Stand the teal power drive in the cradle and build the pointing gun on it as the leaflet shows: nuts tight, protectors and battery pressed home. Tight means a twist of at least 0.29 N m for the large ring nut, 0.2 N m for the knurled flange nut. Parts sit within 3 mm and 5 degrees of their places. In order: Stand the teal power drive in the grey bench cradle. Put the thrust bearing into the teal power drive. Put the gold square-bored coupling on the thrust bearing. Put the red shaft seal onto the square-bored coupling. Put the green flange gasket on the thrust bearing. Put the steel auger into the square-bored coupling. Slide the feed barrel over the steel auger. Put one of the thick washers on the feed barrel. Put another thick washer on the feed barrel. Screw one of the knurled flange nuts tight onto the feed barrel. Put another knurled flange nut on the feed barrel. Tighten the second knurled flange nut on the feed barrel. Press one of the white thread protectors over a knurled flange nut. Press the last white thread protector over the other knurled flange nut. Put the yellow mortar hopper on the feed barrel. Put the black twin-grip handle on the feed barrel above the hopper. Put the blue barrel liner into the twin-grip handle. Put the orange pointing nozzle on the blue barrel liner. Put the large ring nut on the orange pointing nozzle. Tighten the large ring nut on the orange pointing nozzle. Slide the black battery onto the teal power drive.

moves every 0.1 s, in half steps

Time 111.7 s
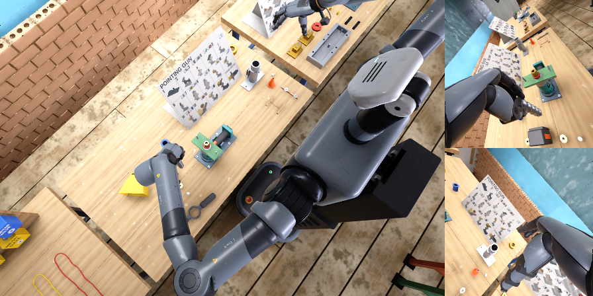C573 R566721441500600501406500534096t517487622i529606623m506607625r482607621e653627394 L459756319500600500462500407013t517469624i525438625m506440624r486458557e486681222

L570448562
L572448562500502498500e486494516
L572450562
L564452556502502500500
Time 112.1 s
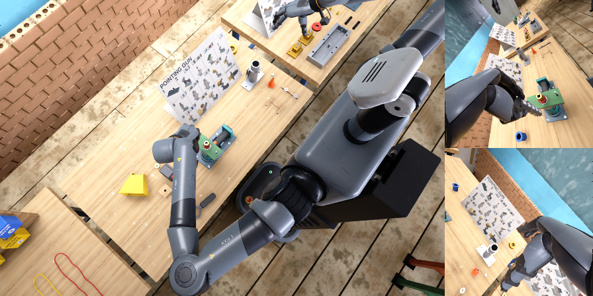C573 R566721441500600501406500534096t517487622i529606623m506607625r482607621e653627394 L475745333500600500461500408013t517469624i525438625m506440624r486458557e483681225

L556460548
L544480538500502500500
L532500528
L518516516
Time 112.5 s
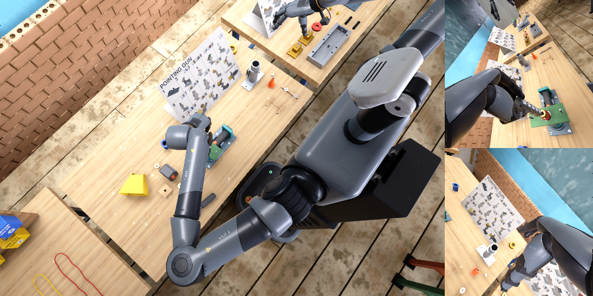C573 R566721441500600501406500534096t517487622i529606623m506607625r482607621e653627394 L484743340500600500460500408013t517469624i525438625m506440624r486458557e480685230

L508522506
L502516500
L500504498502500500500
hold
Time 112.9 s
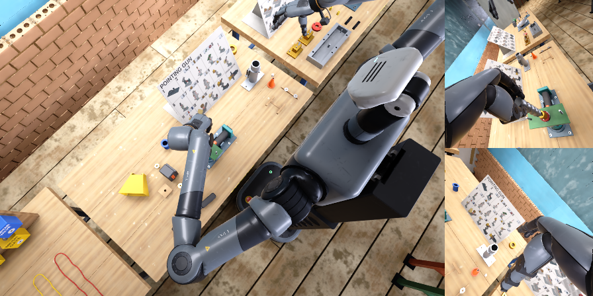C573 R566721441500600501406500534096t517487622i529606623m506607625r482607621e653627394 L484746341500600501460501408013t517469624i525438625m506440624r486458557e480688231

hold
hold
L500500500
L500504500502502500500
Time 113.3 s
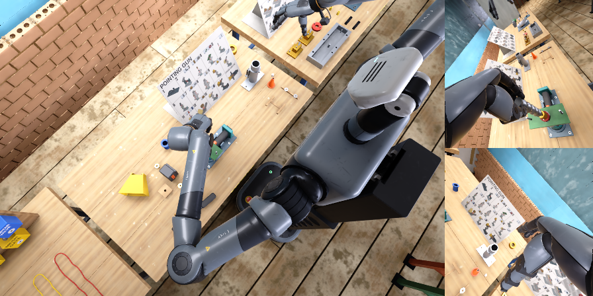C573 R566721441500600501406500534096t517487622i529606623m506607625r482607621e653627394 L484746341500600501460501408013t517469624i525438625m506440624r486458557e480688231

L500506500
L502508500
L502510500
L500510500
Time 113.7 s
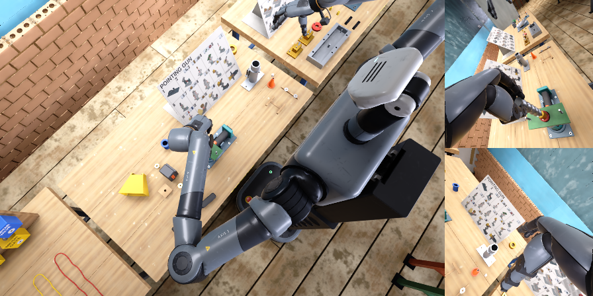C573 R566721441500600501406500534096t517487622i529606623m506607625r482607621e653627394 L484748341500600502459502409013t517469624i525438625m506440624r486458557e481689231

L500510500
L500510500
L500508500
L500508500
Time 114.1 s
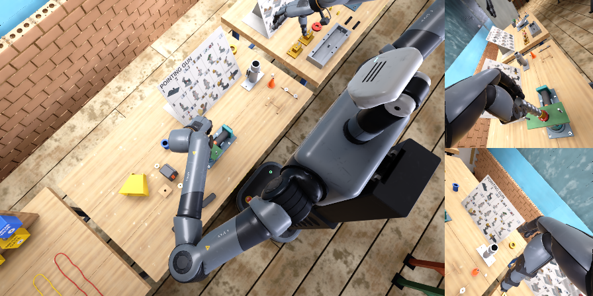C573 R566721441500600501406500534096t517487622i529606623m506607625r482607621e653627394 L484751341500600502459502409013t517469624i525438625m506440624r486458557e481690231

L502508498
L502508498
hold
L500498500
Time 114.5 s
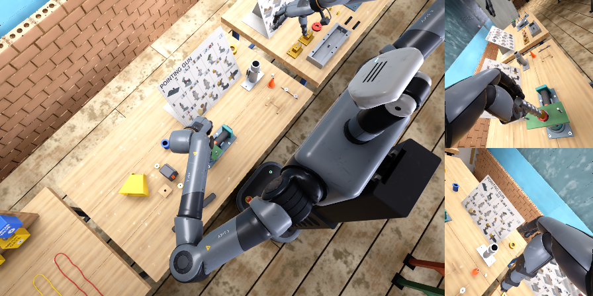C573 R566721441500600501406500534096t517487622i529606623m506607625r482607621e653627394 L484752341500600502459502409013t517469623i525438625m506440624r486458557e481691231

hold
hold
hold
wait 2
L500500500t501487497i499508498m500506498
